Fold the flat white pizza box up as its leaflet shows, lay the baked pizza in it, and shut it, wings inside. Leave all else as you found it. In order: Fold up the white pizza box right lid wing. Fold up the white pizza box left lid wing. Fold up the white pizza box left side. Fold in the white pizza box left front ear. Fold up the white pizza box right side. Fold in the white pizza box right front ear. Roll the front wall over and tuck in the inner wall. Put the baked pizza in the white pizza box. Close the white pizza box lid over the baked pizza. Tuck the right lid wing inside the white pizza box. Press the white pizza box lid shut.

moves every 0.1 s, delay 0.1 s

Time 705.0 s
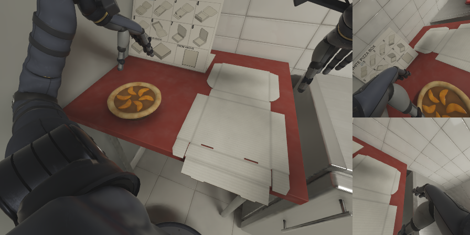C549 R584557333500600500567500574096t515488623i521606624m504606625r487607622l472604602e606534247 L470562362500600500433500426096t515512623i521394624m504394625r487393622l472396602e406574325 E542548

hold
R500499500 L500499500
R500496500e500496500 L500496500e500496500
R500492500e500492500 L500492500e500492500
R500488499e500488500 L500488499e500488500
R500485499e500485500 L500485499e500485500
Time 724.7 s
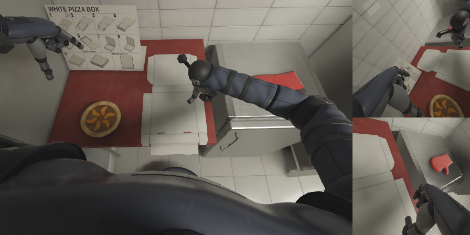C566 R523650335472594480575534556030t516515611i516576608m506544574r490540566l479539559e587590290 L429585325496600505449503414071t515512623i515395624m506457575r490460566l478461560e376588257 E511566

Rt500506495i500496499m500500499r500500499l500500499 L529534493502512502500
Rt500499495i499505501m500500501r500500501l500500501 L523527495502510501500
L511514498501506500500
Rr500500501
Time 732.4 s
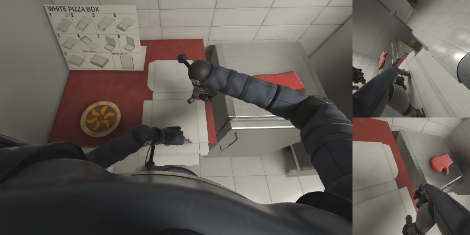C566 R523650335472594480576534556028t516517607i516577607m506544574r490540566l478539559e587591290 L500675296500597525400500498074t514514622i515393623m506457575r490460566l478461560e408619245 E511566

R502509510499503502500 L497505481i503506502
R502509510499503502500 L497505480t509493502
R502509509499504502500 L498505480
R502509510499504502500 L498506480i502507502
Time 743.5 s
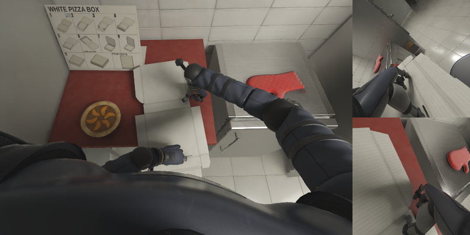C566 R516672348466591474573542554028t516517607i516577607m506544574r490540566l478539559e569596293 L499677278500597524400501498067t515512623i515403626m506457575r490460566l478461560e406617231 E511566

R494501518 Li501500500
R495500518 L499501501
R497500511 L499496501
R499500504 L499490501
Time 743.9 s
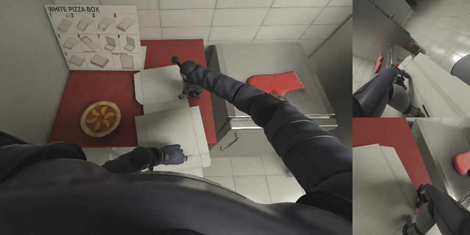C566 R513673355466591474573542554028t516517607i516577607m506544574r490540566l478539559e561594295 L499676278500597524400501497067t515512623i515402625m506457575r490460566l478461560e406617231 E511566

R500499500 L500486500
L501486500i500495499
Ri500499500 L500491500i499493498
Li499493498
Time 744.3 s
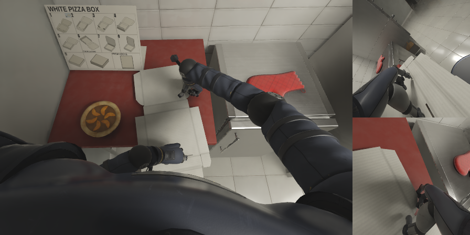C566 R513672355466591475573542554029t516517607i516577607m506544574r490540566l478539559e561594295 L499671278499597524400500497069t515512623i516400625m506457575r490460566l478461560e405616231 E511566

Li500496499
hold
hold
L499484510t500492501i500504501
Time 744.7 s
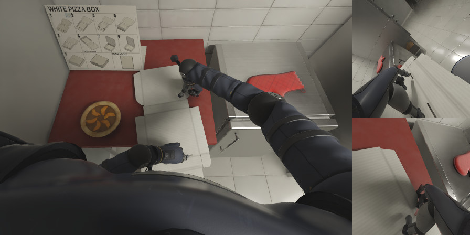C566 R513672355466591475573542554028t516517607i516577607m506544574r490540566l478539559e562594295 L499671278499597524400500497071t515512623i515394624m506457575r490460566l478461560e406616231 E511566

R500501500501499499500 L497469522t500485501i500512502
R500504500504499494500 L493472535501498500500t500485499i500511501
R499506499508498490500 L490485543502497500500t500488494i500514495
R498507498510498488500i500500501 L488495547503496500500t500489487i499512490
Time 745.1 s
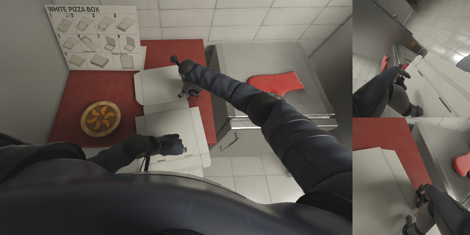C566 R513674355472593478574536557028t516517607i516576607m506544574r490540566l478539559e560594294 L497661289499597525400500496050t515497624i515406625m506457575r490460566l478461560e404617241 E511566

R499508498510498488500 L488501549504496501500t501490485i501514483e500502524
R499505498506498492500 L488503550504496501500t500496491i501509487e502502523
L488503551504495500500t500496494i500503493
Ri500499499 L488504551504495500500t499498499i499499501
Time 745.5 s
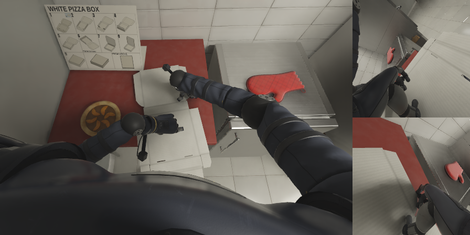C566 R513676355485598488576519562029t516517607i516577609m506544574r490540566l478539559e558595294 L491661310497595530401500490031t516486609i516423608m506457575r490460566l478461560e405617252 E511566

L488505550504496501500t501491497i501506498m500500498r500500498l501500498
L487504550504496501500t500499500i500501499m500500499r500500499l501500500
Ri500499499 L487503550504495500500t501495499i501505497m500500498r500500498l500500498
L488503549504495500500t500503499i500497500m500500501r500500501l500500501
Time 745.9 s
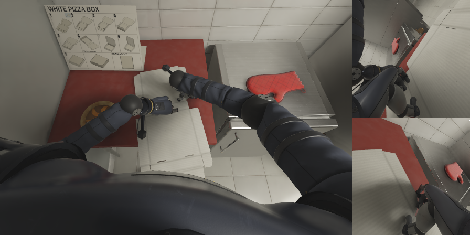C566 R513676355485598488576519562028t516517607i516577608m506544574r490540566l478539559e557595294 L487663329494594534401499484024t516480607i516426607m506457573r490460565l479461559e405617260 E511566

Ri500499499 L490505548503496500500t500502499e511500523
Ri500499499 L496511545503497501500
L502518540503498501500
Ri500499499 L507524529
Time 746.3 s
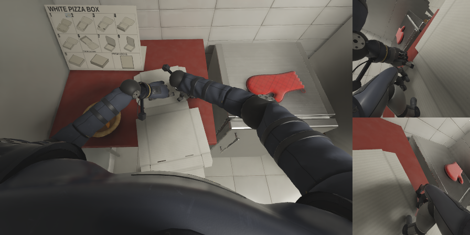C566 R514676355485598488576519562028t516517607i516577608m506544574r490540566l478539559e557595294 L483666350491592538402500478027t516483606i516423607m506457574r490460566l479461560e410617270 E511566

L510525518
Rt500500499 L510523508
L507519502
L503518499501500500500
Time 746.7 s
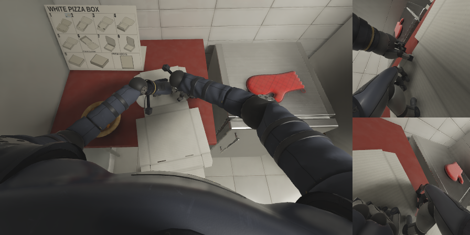C566 R514676355485598487576519562028t516517606i516577608m506544574r490540566l478539559e557595293 L486676360491592539403500477027t516483606i517425606m506457574r490460566l479461560e419618277 E511566

R499498501t500499500 L500519497i499497503
Ri501497498 L499518497
Ri501496497 Lt502502501
Ri501495497 L499516498i499497503
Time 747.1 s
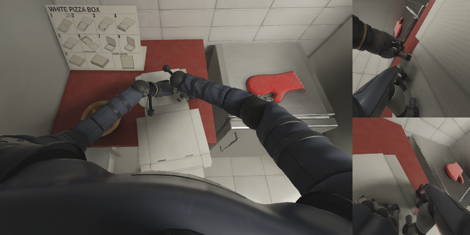C566 R514677355485598487576520562030t516517607i516580609m506544574r490540566l478539559e557596295 L487678361491591541403501477026t514482606i516425606m506457574r490460566l479461560e420619278 E511566

Ri501494497 Lt503502501
R499497503i501493497 Lt503503501
R497494503496495504500i501493496 Li499496504
R495492503492490509500i501493496 Lt504503501i499495504
R494490502491485510500i501492496
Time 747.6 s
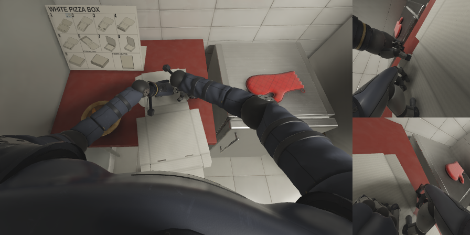C566 R513676355483597485574523563030t516517607i516580608m506544574r490540566l478539559e558595295 L487678361491591541403501477026t514482606i516425606m506457574r490460566l479461560e420619278 E511566

R493490501491481509500i501491496 Li498493504
R492491500493476506500 Lt505502501
R490494499496472503500i502490496e508492505 Li499492504
R490496498498471501500i502490496 Li498491504
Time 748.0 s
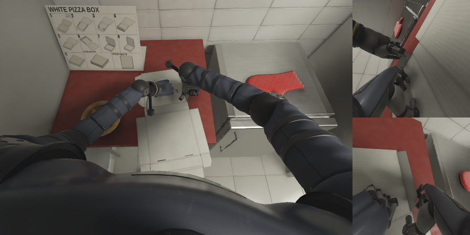C566 R512673354478592467553540575030t516517607i516580607m506544574r490540566l478539559e563594296 L487678361491591541403501477026t515483606i516426607m506457574r490460566l479461560e419619278 E511566

R490498498500471501500i501490497
R489501497505472500500 Lt505503501i498490504
R488505496509473499500i501490498
R487508496513478499500 Lt506503501i498489504
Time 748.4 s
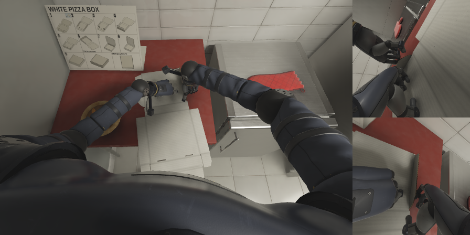C566 R512672353495593464516536592029t516517607i516577606m506544574r490540566l478539559e568592296 L487677361491591541403501477027t515483607i516425607m506457574r490460566l479461560e419619278 E511566

R486510495515484500500
R485512494514490501500 Li498489504
R486514494510494501500i500496499
R491516497507496500500i500499501 Lt506502501
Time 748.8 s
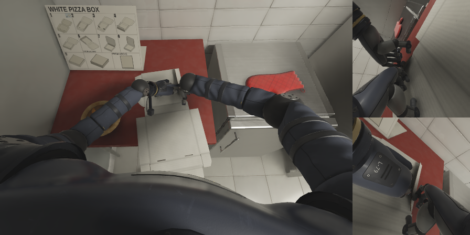C566 R508674352501599484499516599025t516517607i517570604m506544574r490540566l478539559e572595294 L487677361491591541403501477028t515483607i516424607m506457574r490460566l479461560e419619278 E511566

R494516498504498500500i499501502
R496513499502499500500i499503503e496503498 Lt507503501
R498510500i499504503
Ri498506504
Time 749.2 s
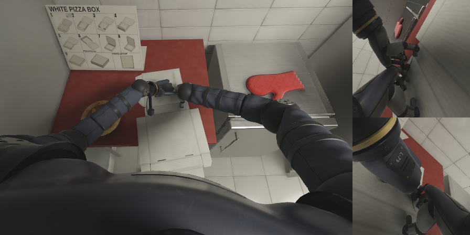C566 R507677352501600491497509600025t516517607i517569604m506544574r490540566l478539559e571596293 L487678362492591541403501477027t515483607i516423607m506457574r490460566l479461560e419619279 E511566

R499508500i498508505
R502503500496499500500i498509505
R505497501495499500500i498510505
R509494504495500499500i498510503 Lt508503500
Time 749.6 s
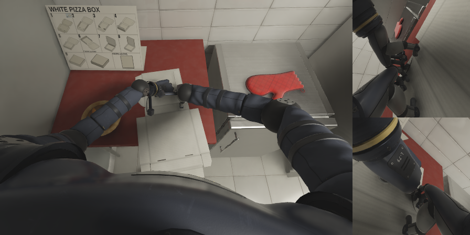C566 R507676352500600490496510599027t516517607i516574607m506544574r490540566l478539559e573595293 L487678362492591541403501478028t515483607i516423608m506457574r490460566l479461560e419619279 E511566

R512494504
R515497504i499505501
R516500504498500500500
R516504504i500501500
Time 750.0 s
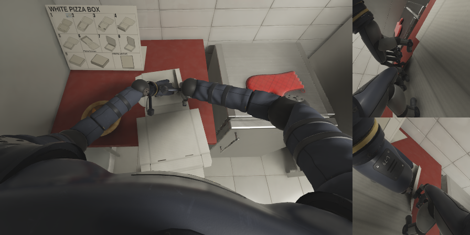C566 R512673352501599488496512599031t516517607i515581609m506544574r490540566l478539559e577593293 L487678361492591541403501478028t516483606i516422608m506457574r490460566l479461560e419619278 E511566

R515506505i500498499
R510505504i501496498 Lt508504500i499492503
Ri501496499
Li499493503
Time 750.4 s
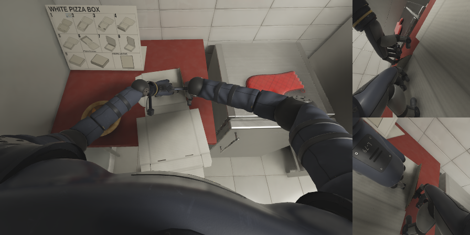C566 R517674353501599487496513599030t516517607i516579608m506544574r490540566l478539559e580593293 L487678361492591541403501478028t516483606i516422608m506457574r490460566l479461560e419619278 E511566

Ri500498500
hold
hold
R500502503 Li499494503
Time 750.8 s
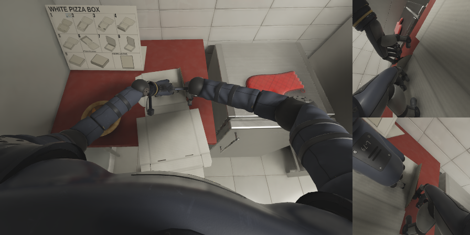C566 R517674353501599487496513599028t516517607i516577608m506544574r490540566l478539559e580593293 L487678361492591541403501478028t516483606i516422607m506457574r490460566l479461560e420619278 E511566

R500503504 Li499495504
hold
R501503504
R501502503 Li499495503
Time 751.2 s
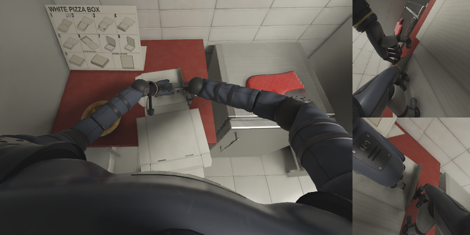C566 R517674353501599487496513599028t516517607i516577608m506544574r490540566l478539559e579593293 L487677361492591541403501478028t516483607i516422608m506457574r490460566l479461560e419619278 E511566

Lt507504500i499495503
R500499502 L498515497
R500485501500499500500 L498502497
R499470497501496499500e514484506 L498486497498499501500i499496503
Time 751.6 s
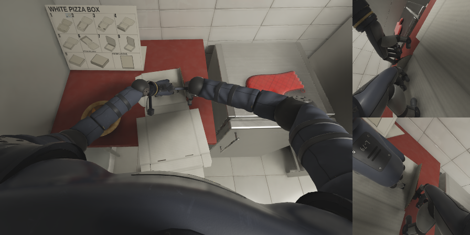C566 R516672353501599487496513599028t516517607i516577608m506544574r490540566l478539559e580592292 L487677360491591540403500478030t519485607i516421609m506457574r490460566l479461560e419619278 E511566

R494471485503488498500 L497470496498496500500t501500500
R490481471505479496500 L494460494497492499500t495493499i501508498m500500499r500500499l500500499
R488492463507474495500 L488468488493485498500t495486497i502514495m500500497r500500497l500500497
R487498463507473496500 L483480486491478497500t497482496i503519493l501500497e501507481
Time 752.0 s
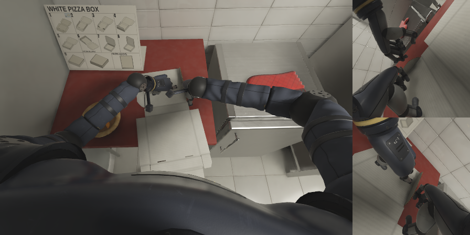C566 R513663343509600495470507595028t516517607i516577608m506544574r490540566l478539559e588588292 L484664357488594533406500466023t518479606i516426609m506457573r490460565l478461559e416618275 E511566

R487502464506473496500e510497497 L481490486489475496500t499489497i502512494m500500497r500500497e505510478
R488503465506474495500e508496499 L481495487489475496500t499510502i499491502m500500503r500500502l500500502
R488503464506473496500e507496498 L481498487489475497500t499514503m500500502r500500502l500500502
R488503461506473497500e507497498 L480498486489475497500i498489503m500500502
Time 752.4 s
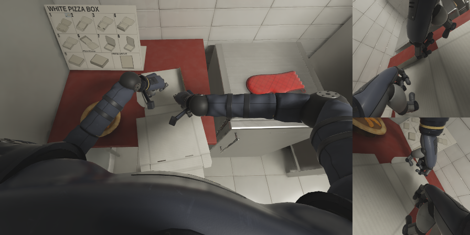C566 R508663328514599510436502576028t516517607i516577608m506544574r490540566l478539559e592586290 L476661350486598513425497434022t517479606i517427607m506457573r490460565l479461558e418622265 E511566

R490504456504473498500e508496498 L481498486489475497500m500500501r500500502l500500501
R491506452501472499500 L482498486489475497500r500500501
R492507450498472500500 L484498488490474497500
R493508449497473501500 L486499491491474497500
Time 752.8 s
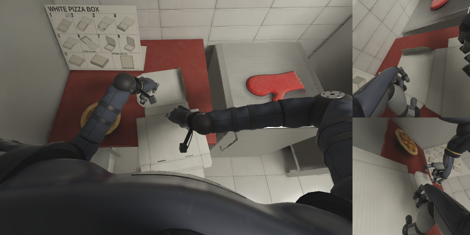C566 R504665311511598518413501549028t516517607i516577608m506544574r490540566l478539559e594585290 L469660345489599494449490414027t516483607i516424608m506457574r490460566l478461559e420624261 E511566

R494508448496473501500e500493504 L489499493492474497500
R494509448496473501500e494492508 L492499495493474497500
R494511452497475501500e490495509 L494500496494474498500
R495514459497478501500 L495501497494473498500e514504499
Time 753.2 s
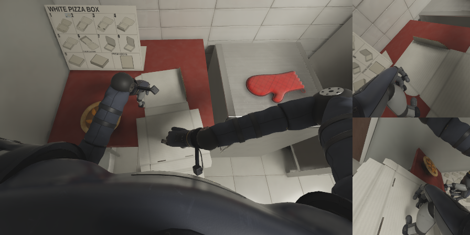C566 R501669286502599516400501507028t516517607i516577608m506544574r490540566l478539559e593583292 L464659341501598480490480403027t516483607i516424608m506457574r490460566l478461559e429627256 E511566

R497520472497486500500 L495500497495473498500e508501502
R499526487498493500500 L496500498495474498500e504500504
R500526495 L497500498495474498500e500499507
R501521498 L497501498495473498500e498498509
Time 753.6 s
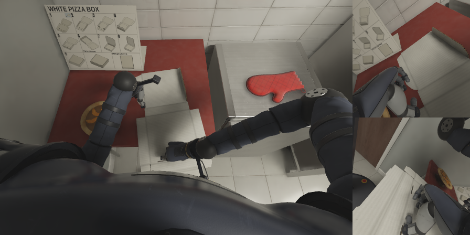C566 R500679278499599514400500492028t516517607i516576608m506544574r490540566l478539559e589587291 L463659339513596475527472408027t516483607i516424608m506457574r490460566l478461559e431627257 E511566

R501513499 L497501499495473498500e502499509
L498501499495473498500e504500509
L498500499495473498500e506500508
L498500499495473498500e503499509
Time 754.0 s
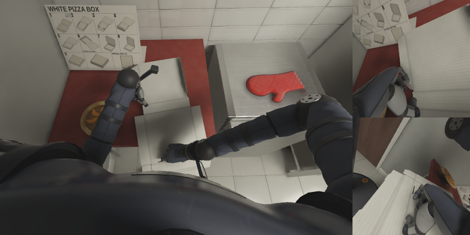C566 R500682278499599514400500493028t516517607i516576608m506544574r490540566l478539559e589589290 L462660339525594476556466425027t516483607i516424608m506457574r490460566l478461559e432627260 E511566

L498501498495473498500e499498510
L498501498495473498500e502499509
L498500498496473498500e503499508
L499500498496475498500e501498508
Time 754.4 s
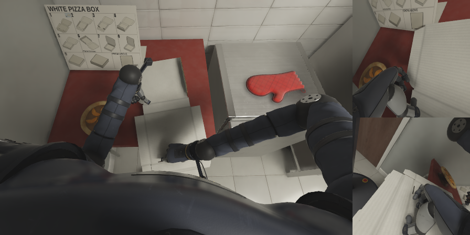C566 R500682278499599514400500493028t516517607i516576608m506544574r490540566l478539559e589589290 L462660338537591482580459455027t516483607i516424608m506457574r490460566l478461559e433626264 E511566

L499500499497484499500
hold
hold
hold
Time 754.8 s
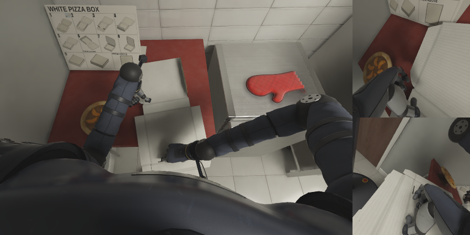C566 R500682278499599514400500493028t516517607i516576608m506544574r490540566l478539559e589589290 L462660338541590487586457473027t516483607i516424608m506457574r490460566l478461559e434626266 E511566

L500513500
L499525501
L499530501500499500500e498501495
L500528503i500499500
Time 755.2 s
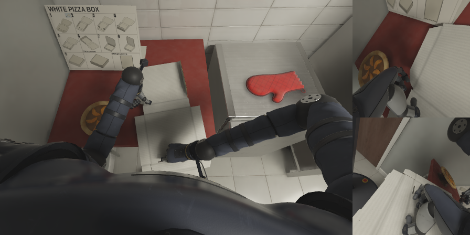C566 R500682278499599514400500493028t516517606i516576608m506544574r490540566l478539559e589589291 L462668339541590487586457473027t516483607i516424607m506457574r490460566l478461559e433626264 E511566

L500518509
L500506515
L499501519
R500501502 L499501519
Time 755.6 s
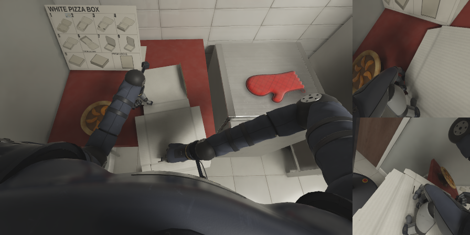C566 R500681278499599514400500493028t516517606i516576608m506544574r490540566l478539559e589589291 L462672343541590487586457473028t516483607i516423607m506457574r490460566l478461559e434626267 E511566

R499490503i500501500 L500501513m500499500
R499478506 L501500505
R498469511
R497467517501500500500
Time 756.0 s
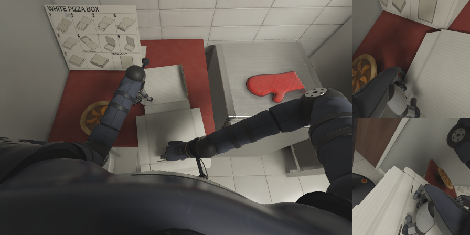C566 R500673281499599514400500493029t516517607i516577608m506544574r490540566l478539559e590582294 L462673347541590487586457473028t516483607i516423607m506456574r490460566l478461559e435625270 E511566

R496473528502499500500
R495481540503499500500 L500501500500500501500
R495490549505499501500i500499500 L500503500502501507500i500501500
R496497551506499501500e490483509 L501506500504502513500e496499502
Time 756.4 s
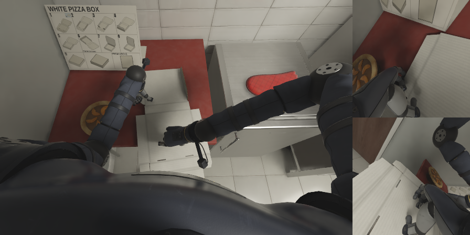C566 R498665297499598519400500492029t516517607i516577608m506544574r490540566l478539559e586570301 L462673347537592488588461472028t516483607i516423607m506456574r490460566l478461559e436625271 E511566

R497500552506499500500e490490507 L502508498505502515500e495498503
R497500552506499501500 L501507498505502514500e496498504
R496500552506499501500 L501504498503501509500e498498503
R495500552506499501500
